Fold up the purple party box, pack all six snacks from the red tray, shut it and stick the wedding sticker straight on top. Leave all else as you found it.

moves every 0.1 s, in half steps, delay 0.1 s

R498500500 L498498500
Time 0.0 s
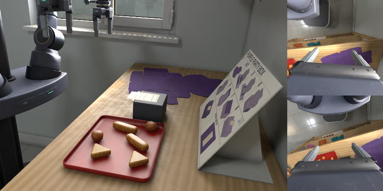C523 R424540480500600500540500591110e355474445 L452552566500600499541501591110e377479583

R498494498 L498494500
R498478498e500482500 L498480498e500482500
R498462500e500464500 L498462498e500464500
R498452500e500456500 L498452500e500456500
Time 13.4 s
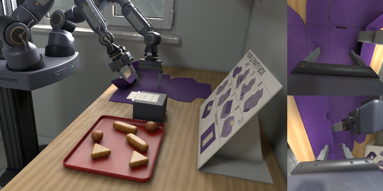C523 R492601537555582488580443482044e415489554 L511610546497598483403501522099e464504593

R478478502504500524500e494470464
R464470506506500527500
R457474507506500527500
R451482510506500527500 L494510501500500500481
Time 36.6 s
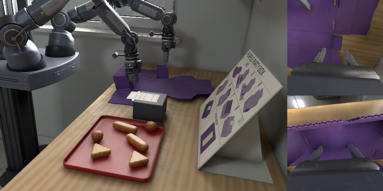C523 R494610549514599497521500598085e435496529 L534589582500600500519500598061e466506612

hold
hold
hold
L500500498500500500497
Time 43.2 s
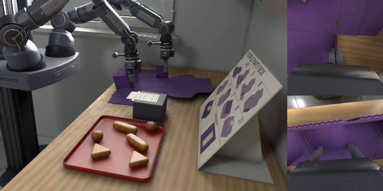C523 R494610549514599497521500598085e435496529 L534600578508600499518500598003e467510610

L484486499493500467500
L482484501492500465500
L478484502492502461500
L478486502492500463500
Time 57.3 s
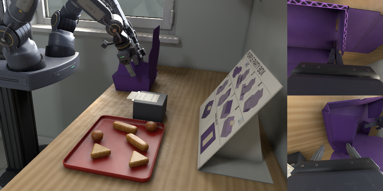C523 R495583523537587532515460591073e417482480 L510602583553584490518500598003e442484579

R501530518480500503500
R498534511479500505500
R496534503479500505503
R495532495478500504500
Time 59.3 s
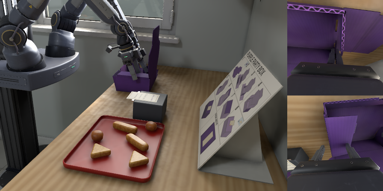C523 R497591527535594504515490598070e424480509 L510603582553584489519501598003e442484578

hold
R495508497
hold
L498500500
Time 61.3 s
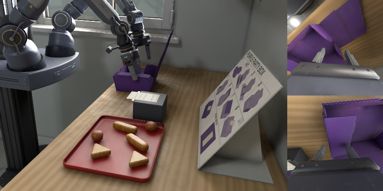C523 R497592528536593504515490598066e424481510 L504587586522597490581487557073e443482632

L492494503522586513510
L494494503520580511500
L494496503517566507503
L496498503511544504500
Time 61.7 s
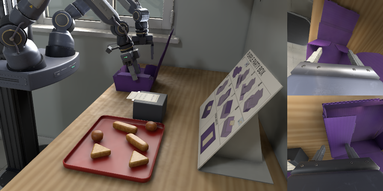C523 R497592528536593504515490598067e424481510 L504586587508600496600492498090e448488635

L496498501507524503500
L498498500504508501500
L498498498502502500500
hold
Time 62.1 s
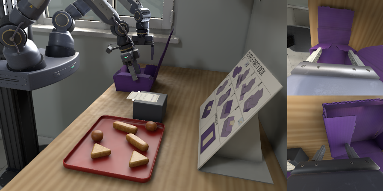C523 R497592528536593504515490598066e424481510 L503586587506600499598494481090e449489634

hold
L497510494501504504504
L496522490501506506500
L497524492501504504500
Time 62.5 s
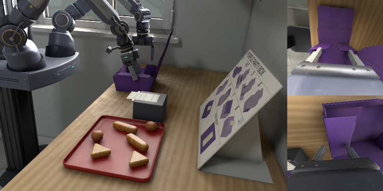C523 R497592528536593504515490598066e424481510 L503588586504600499598496480090e450490634

L498516498500502502496
L498510498
L498506498500500498496e507508505
L498502498
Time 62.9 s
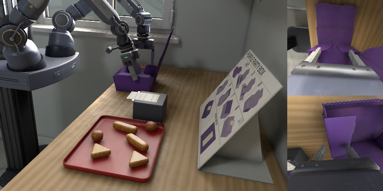C523 R497592528535593504515490598066e424481510 L503591586502600499598497478094e453493633

L498504500500500500500
R495502497 L498504498500500500496
L496506499500500500496
L496508499
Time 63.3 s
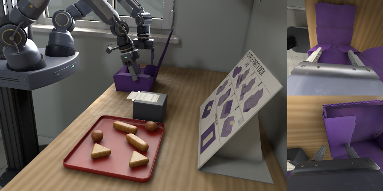C523 R497592528535593504515491598066e424481510 L504591586503600499598497478089e453493634

L496508499500500500496
L496508499
hold
L496510499
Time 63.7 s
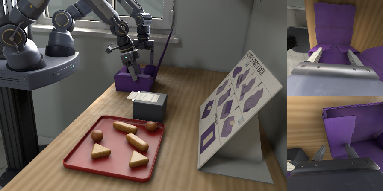C523 R497592528535593504515491598066e424481510 L503592586503600499598497478085e454494634

L496512499500500500496
L496512499500500500496
L496510501500500500496
L494510501500500502496
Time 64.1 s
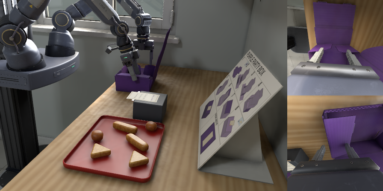C523 R496593527535594503515491598066e424481510 L504593586504600499597496478074e454494633

L494508501500500502496
L496508501500500502496
L496506499500500502496
L496506499500500502496
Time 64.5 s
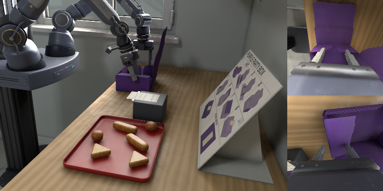C523 R496593527535594503515491598066e424481510 L503593586503600499597496478065e454494634

L496504499500500502496
L496504501500500500496
L496502501502500500496
L496502501502500502496
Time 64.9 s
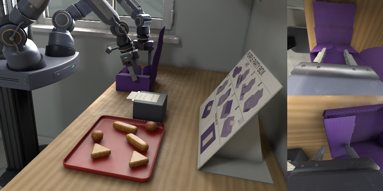C523 R496593527535594503515491598066e424481510 L503593586503600499597496478057e454494634

L496502499500500502496
L496502499500500500496
L496502501500500500496
R496502499500500502503 L496502501500498500496
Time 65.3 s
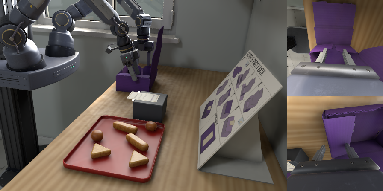C523 R496593527535594503515491598066e424481510 L503593586503600499597497478049e454494633

R491510495499502504500 L496502501500498500497
R488518490499504506500
R490520489497502505500
R494518491492500503496
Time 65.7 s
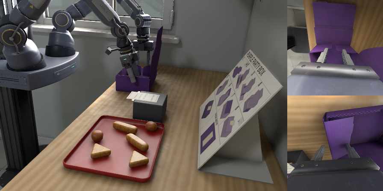C523 R495595526532595502517492598069e425481510 L503593586504600499598496478046e454494633

R495518497490500502500
R497518496488500502500
R499516496488500502500
R501518496490500500496
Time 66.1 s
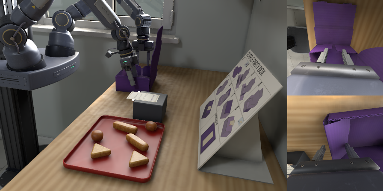C523 R495599525530595496517499599066e427483515 L503593586504600499598496478046e454494633

R504522497492500491500
R506524497495500485496 L498500498
R506524499497500482500
R508522501497500480496
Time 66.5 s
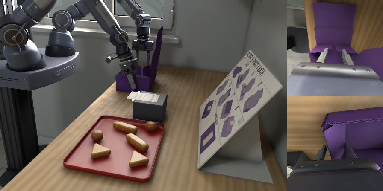C523 R496604525537592491517502598058e428486523 L503593586503600499598497479046e454494633

R508522501495498481500
R506520499495498485496
R504518497498500490500
R500526498499500496496
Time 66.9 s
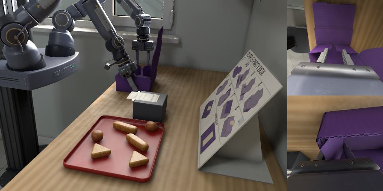C523 R498607525548587490516503599051e428490535 L503593586504600499598496478046e454494633

R497526496
R497520496499502496496
R499506492
R498496490501502494496
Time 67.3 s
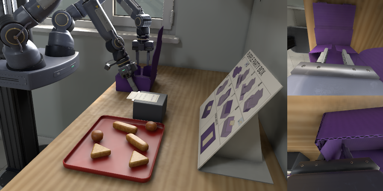C523 R498607525547588489516503599043e428490535 L503593586503600499598497478046e454494633

R498496488
R498500488499500496496
hold
R499502494500500498496
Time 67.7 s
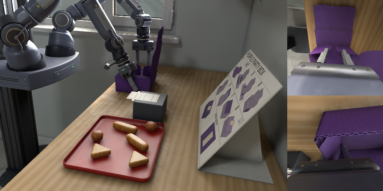C523 R498607524548587489517503599035e428489534 L503593586503600499598496478046e454494633

hold
R497502494500500498496
hold
R497502496500500498496
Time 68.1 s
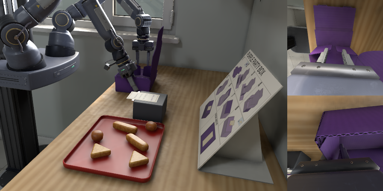C523 R498607524548587490517503599029e428489534 L503593586503600499598497478046e454494633

hold
R497502496500500498496
hold
R498502498498500498496
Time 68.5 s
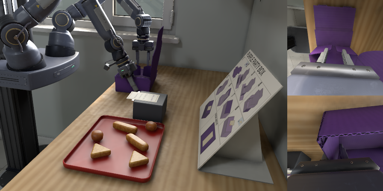C523 R498607524549587491516502599026e428489534 L503593586503600499598497478046e454494633

hold
R498502500498502498496
hold
R498502500498500500496
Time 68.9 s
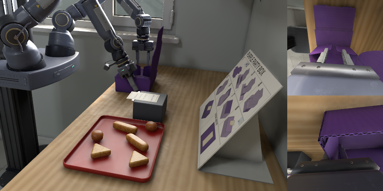C523 R498607523549587490517502599022e428489534 L503593586503600499598497479046e454494633

hold
R498502500498500498496
hold
R498502502498500498496 L498502500
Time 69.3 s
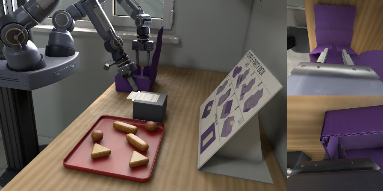C523 R498607523549587491516501599019e428489533 L503593586503600499598497478046e454494633

hold
R498502502496500501496
hold
R498502502498500498496
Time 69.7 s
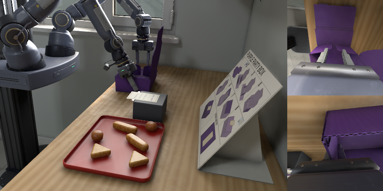C523 R498607523549587490516502599016e428489533 L503593586503600499598497478046e454494633

hold
hold
R499502504498502500496
hold
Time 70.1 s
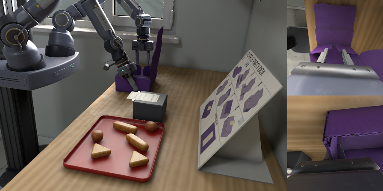C523 R498607523549587490516502599013e428489534 L503593586503600499598497478046e454494633

R500502502496500501497
hold
R500500502498500498497
hold
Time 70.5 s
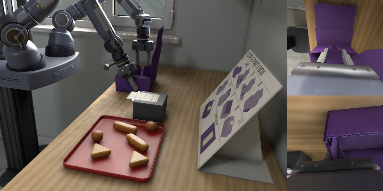C523 R498607523549587490516502599011e428489534 L503593586503600499598497478046e454494633

R498500502498500500497
hold
hold
hold
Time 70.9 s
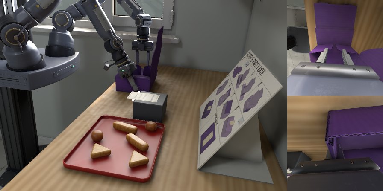C523 R498607523549587491516501599009e428489533 L503593586503600499598497478047e454494633

R498500502498502498497
hold
hold
R500512498
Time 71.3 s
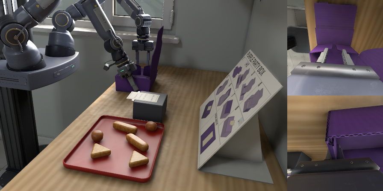C523 R497607523549587491517501599009e428489534 L503593586503600499598497478046e454494633

R501524496
R501534496496500501500
R501542496
R499542496
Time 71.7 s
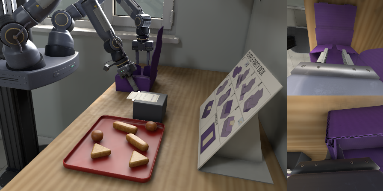C523 R498607523550586491517501599009e428490534 L503593586503600499598496478046e454494633

R499540496496500503507
hold
hold
hold
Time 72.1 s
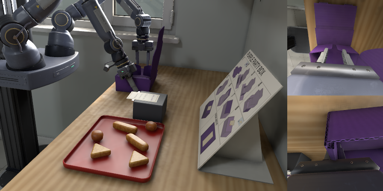C523 R497608523548587490517502599016e429491534 L503593586503600499598497478046e454494633

L500498498500500500496
L498482500
R503526495 L497462505498496500500
R503512495 L500440514492472501500
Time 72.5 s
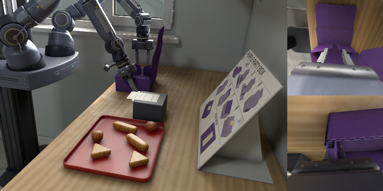C523 R497609523546588490516502599016e429490532 L503591586503600499598497479042e454494633

R505500493497502492496 L506430525486446502496
R505498495 L507434533480426501500
R502500498499500494500 L506446538478416502496
R500502498 L509454543476414502500
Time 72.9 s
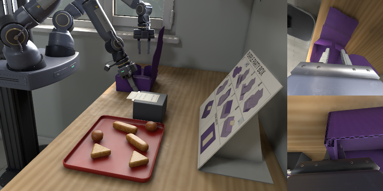C523 R498608523548587489517503598016e428490534 L504578592505599489597498522034e445486638

L514456546476414502496
R498504498500500500497 L515460554476412502500
L515462556478416502496
R497504496498500498497 L518466560478420502500
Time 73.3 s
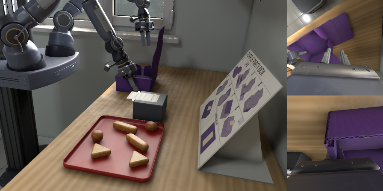C523 R498608523548587490517502599010e428490534 L507569603515596477564508577026e434480642

L521470555480426501496
L515478542486444500500e479494509
L506486523492468499496e487498508
L502492510496486501500
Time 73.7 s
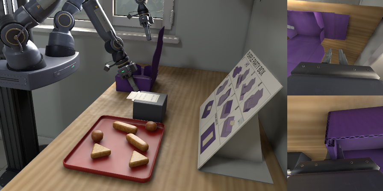C523 R498608523548587490517502599009e428490534 L511563613526593475521520596018e427476644

L500496502498496500496
L498500498
R497504496498500498500 L498500498502500500496
hold
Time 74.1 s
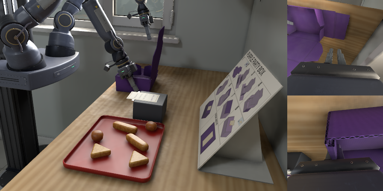C523 R498608523548587490517502599009e428490534 L511563614526593474517522596010e426476645

L498498498500500500497
hold
L498498498500500500497
R497504496500500498500
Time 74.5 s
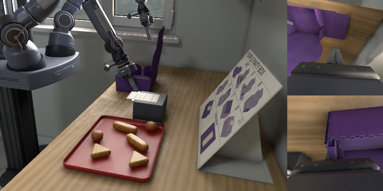C523 R498608523548587490517502599009e428490534 L511563614526593475517521596000e426476645

R497504496508500497500 L500502502
R497504494517500495500 L501504506
R497504492525500494500 L501504508500502500500
R497504492531500493500 L501502508498502500500
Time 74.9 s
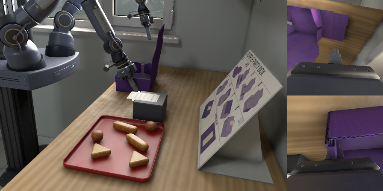C523 R498608523550587498517493598009e430489528 L512564615526593475517521596000e427477645

R497504492533500493500 L501502508
R497504492531500493500 L501502508
R497504494529500493500 L502502510
R497504494523500494500 L501506508498500498500
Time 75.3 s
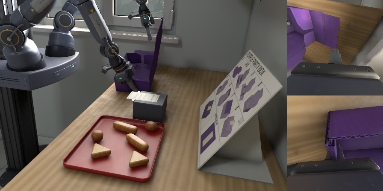C523 R498608522554582518516469594009e432489504 L513564618526593474518522596000e427478646

R497504496513500496500 L498526498494500499500
L496546488492500501500
L495554483492500501500
L492548477492500501500
